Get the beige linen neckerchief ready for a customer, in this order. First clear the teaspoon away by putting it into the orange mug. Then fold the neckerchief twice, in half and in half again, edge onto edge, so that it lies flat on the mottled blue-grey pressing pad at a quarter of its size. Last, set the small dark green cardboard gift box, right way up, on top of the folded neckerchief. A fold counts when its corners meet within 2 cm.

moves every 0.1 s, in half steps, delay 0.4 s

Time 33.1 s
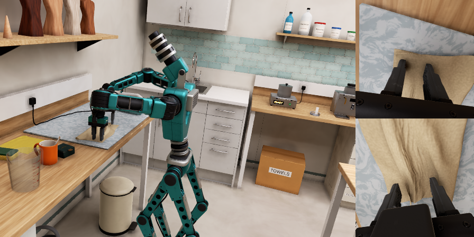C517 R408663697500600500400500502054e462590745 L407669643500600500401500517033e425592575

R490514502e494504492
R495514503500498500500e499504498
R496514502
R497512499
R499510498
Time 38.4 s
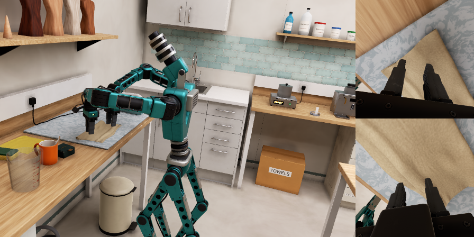C517 R417659677496600502430495571037e458583735 L395660642500600500448500586034e425591576

R495500420497554499500e490506427 L478500500501548502500
R494500421497554499500e493510428 L488500499500528500500
R495500425497550499500e496510431 L496500500
R497500442497540499500e500504445
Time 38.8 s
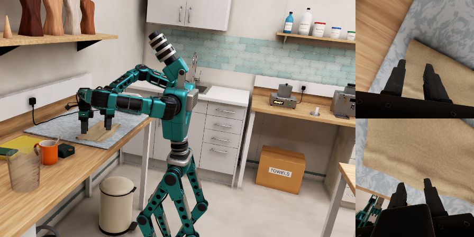C517 R416658662497600502460497592034e453583719 L389660642500600500489500599034e424593579

R496500460497528499500e502504462
R497498479498516501500e500504482
R499500494
R500500500
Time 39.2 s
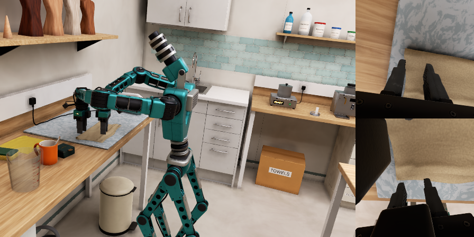C517 R415658644499600501500499600034e451585703 L385660642500600500518500598034e424593581

hold
R498502501 L499502498
R493518503502500499500 L497516495503500501500
R487538506506500499500 L495532489506500499500
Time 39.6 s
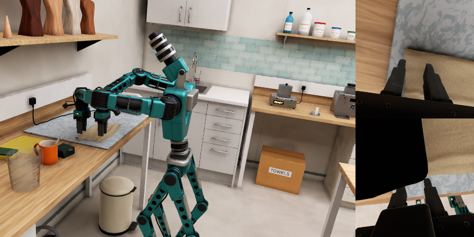C517 R414658637500600500519500598034e452585698 L385660642500600500518500598034e424593581

R485544505506498499500 L492536488506500499500
R486538504506500499500 L494532492504500500500
R493530503 L496526497
R498522501500500500500 L499522498502500499500
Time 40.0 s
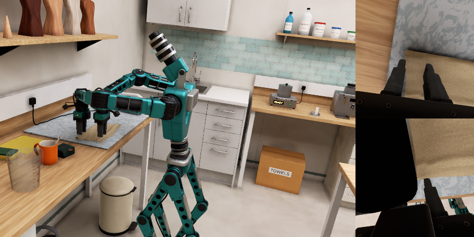C517 R413661637500600501519499598034e451587697 L385662641500600502518498598034e424594580

L500512500
R500504500
hold
hold
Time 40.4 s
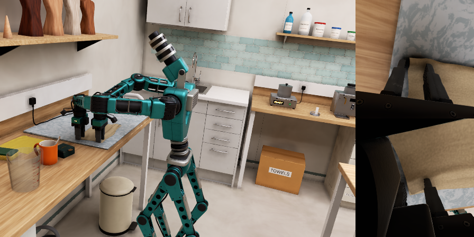C517 R411669638501600505518495598034e451593693 L383669640501600504518495598034e424599578

R500504504502500499487 L500504504502500499487
R501504511504500498477 L502504510504500498477
R502504514508500498500 L502504514508500498500
R502504519513500498465 L502504519513500498465
R502504519514500498500 L504504518514500498500
R502504519514500498500e500512491 L504504518512500497500
R502504514510500498500 L502504513508500498500
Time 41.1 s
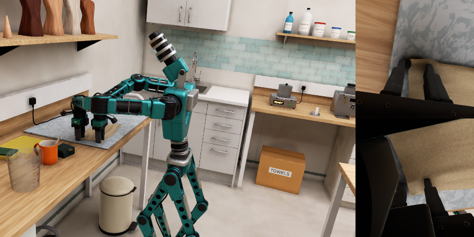C517 R411669638501600505518495598034e451593693 L384669640501600505518494598035e424599578

R501502506 L502502508
R501492502496500500500 L503492505498500501500
R503480501489500501500 L501478506489500501500
R503466505486500502500 L501462506484500503500e495466527
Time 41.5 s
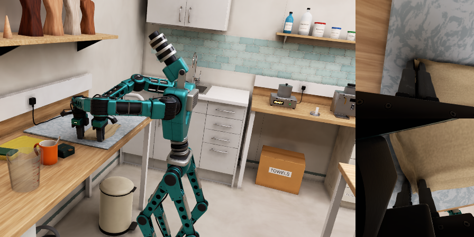C517 R412669641502599512518488598017e451594692 L384669642502599513518487598008e424601576

R502456508484500503500 L501454506482500504500
R500460504486500502500 L502462504486500502500
R499474503489500501500 L499474503489500501500
R500488500494500501500 L498486501
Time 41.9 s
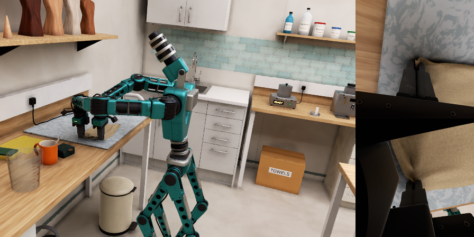C517 R412667642502599511518488598004e451593695 L384667644502599511518488598006e424600578

hold
hold
hold
hold
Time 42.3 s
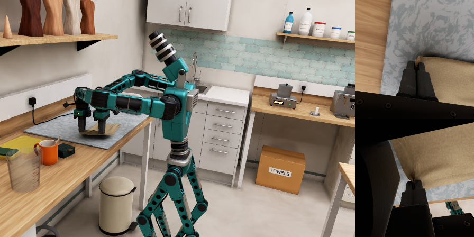C517 R412659643500600502518498598004e451588703 L385659645500600501518499598006e423593583

R503486516 L504486514
R506470532500498500500 L506470531
R509454551 L509454551500498500500
R510444564502498499500 L511446566503498501500
R512442576510500498500 L514444575509500500500e502472550
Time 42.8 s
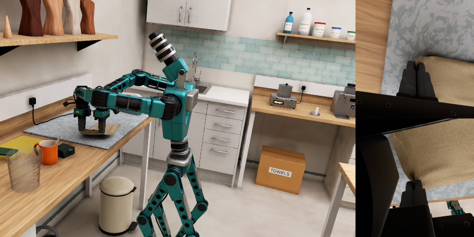C517 R412658643500600500518500598004e451588704 L384658645500600500518500598006e423593584

R515450584516500497500 L514450582514500498500
R516466590520500495500 L515464588520500495500
R516486594522500494500 L516486594522500496500
R515516592522500496500e513492536 L514518591522500496500
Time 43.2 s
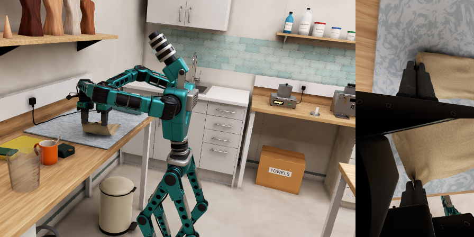C517 R414649654500600501517500599004e453582715 L386649656500600501517499598006e423590591

R514542586524500495500e508502527 L514542582522500496500
R512558572522500496500e502512519 L511558570521500497500
R511562561518500496500 L509562560519498498500
R508550545513500498500 L508550545515500499500
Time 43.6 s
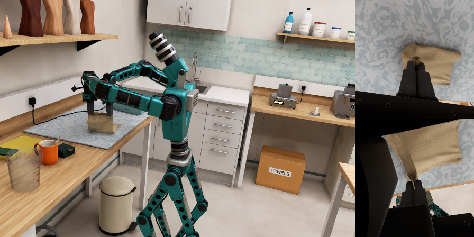C517 R417641671502599512517488598004e457576726 L389641672503599512517487598006e423588602

R506532531509500500500 L506534531511500499500
R505516515506500499500 L502516514
L502504504
hold
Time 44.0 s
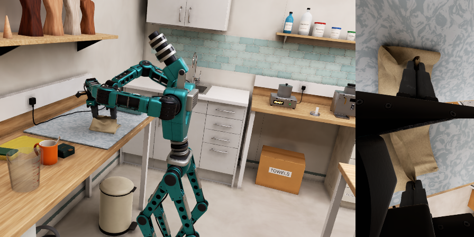C517 R420651688505596528516471594004e458578731 L392651690505596528517472595006e423597610

hold
hold
hold
hold
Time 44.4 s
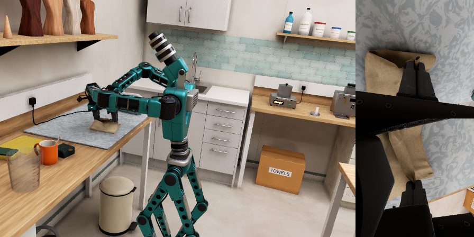C517 R421657694506594534516466592004e458580732 L393657695506594534516466593006e423601611

hold
R500514513 L500514513
R502528528500502500500 L502528528500502500500
R504536536 L506536535500504500500e511514537
R504534531500502500500e504514518 L504536531
R503530521e500510509 L501530521
R502524513500502500511e501506506 L502524513500500500510
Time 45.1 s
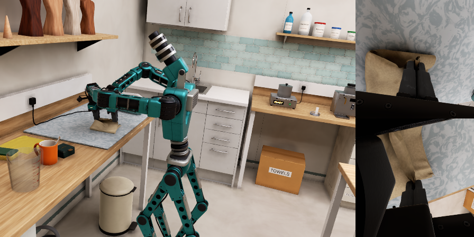C517 R421657694506594534516466592004e458581733 L393657695506594534516466593006e424602612

R502512510 L502512508500500500509
R502498508500500500522 L502498508500500500524
R503494512 L502492514
R505492520 L503492521
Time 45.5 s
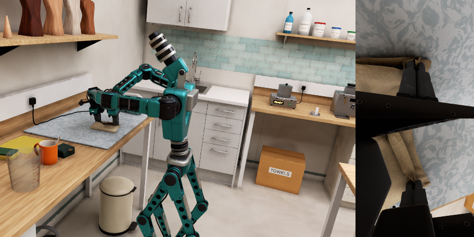C517 R422665701506594534518466592004e459584737 L394665703507594534518466592006e426605620

R504496522 L506496522
R502500519 L505500520
R502504513 L502502513
R502504508 L502502508
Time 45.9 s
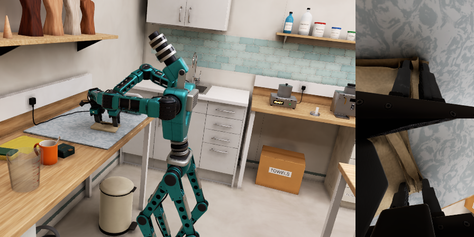C517 R422666704506594534518466592030e460584738 L394666705507594534518466592024e427606623

R502504508 L502502510
R502502513 L502500513
R502502514 L502500513
R504502514 L503500512
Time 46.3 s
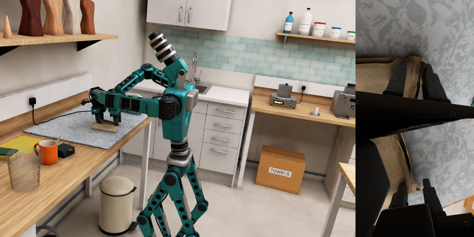C517 R423666708506594534518466592030e461584742 L395666709507594533518466592030e429606628

hold
R502502504 L499500503
hold
hold
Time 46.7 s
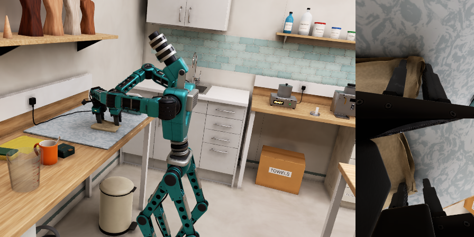C517 R423666710506594533518466592030e462584743 L396666711507594534518466592030e431607631

R502502504487500502500 L499502498
R503502505476500505500 L498502496
R503504507472500507500 L500500496
R503502507471500505500 L499500494
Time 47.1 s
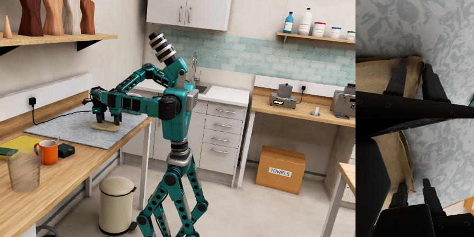C517 R424666711506594533518466592030e463584744 L396666712507594534518466592030e431607632

R506502508473500504500 L497500493
R504502509478500504500 L499500494
R504502509484500503500e525504526 L499500494
R502500510490500502500 L497500495
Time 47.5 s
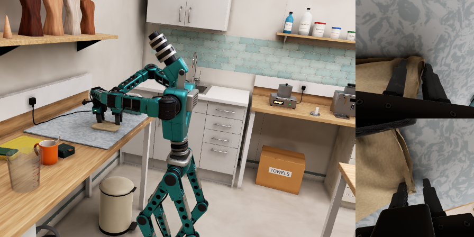C517 R424667712503598520519480596030e468585752 L396666712507594534518466592030e431607631

R502502508
R502506504498500501500
R500508500
R500506500
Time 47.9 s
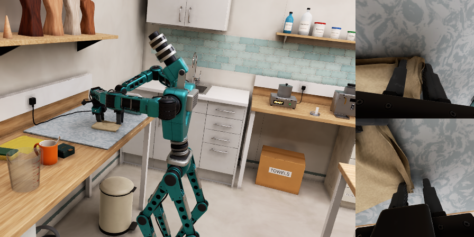C517 R425667714500600502519497598030e475587760 L395666710507594534518466592030e430607629

hold
hold
L500496500
R500502500 L500488500
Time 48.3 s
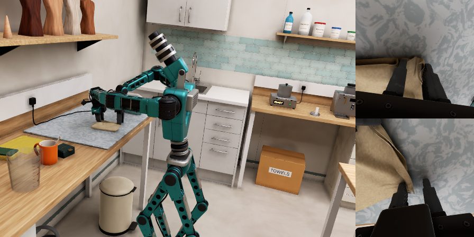C517 R425668715499600500519500598030e477588762 L395666710507594534518466592030e430607629

R501502497 L500480500
R505502496 L500476500
R507502492 L500474500
R506502490 L500472500
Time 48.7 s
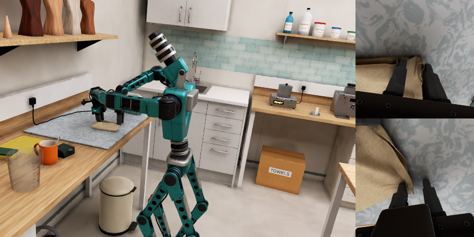C517 R425668715500600500519500598030e477588762 L395665710507594534518466592030e430606629

R506502490 L500478500
R506502490 L500486500
R506502490 L500490500
R505502491 L500494500
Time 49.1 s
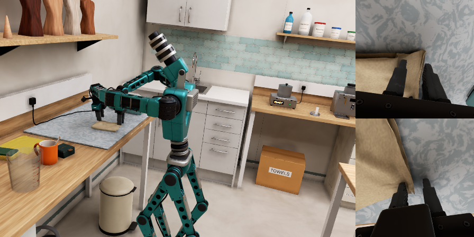C517 R426668714499600500519500598030e477588762 L395660710507594534518466592030e429604628

hold
R502502499 L500500500
hold
hold
